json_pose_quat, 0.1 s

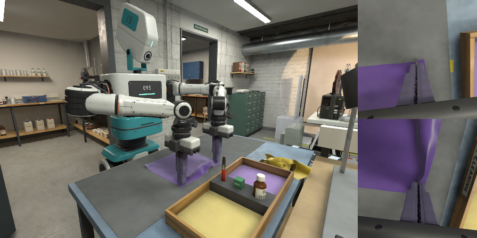R 501 -118 20, 0 0 -100, 100 0 0, 2. L 501 116 20, 0 0 -100, 100 0 0, 2. Base. Camera 892 -532 364, -68 70 -20, 72 70 -1
{"right": {"position": [0.501, -0.118, 0.020], "rotation": [0.001, 0.706, 0.708, 0.000], "gripper": 0.002}, "left": {"position": [0.501, 0.116, 0.020], "rotation": [0.000, -0.708, -0.707, 0.002], "gripper": 0.002}, "base": [0.000, 0.000, 0.000]}

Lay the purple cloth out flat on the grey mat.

{"right": {"position": [0.501, -0.118, 0.021], "rotation": [0.000, 0.706, 0.708, 0.000], "gripper": 0.003}, "left": {"gripper": 0.003}}
